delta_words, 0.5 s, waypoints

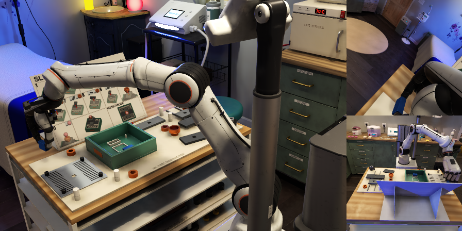R -483 641 1167, -2 100 0, -75 -2 66, 19, tips 21 39 176, 22 95 178, 9 64 89, -14 60 80, -31 60 72. Base. Camera 740, -2 43 90, 100 5 0

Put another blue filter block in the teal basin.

R right 60 up 20 away 30 tipnear 3 ccw 21 tipleft 1 close 15t501512497i501489497m500500500r500500500l501499501 B500500500
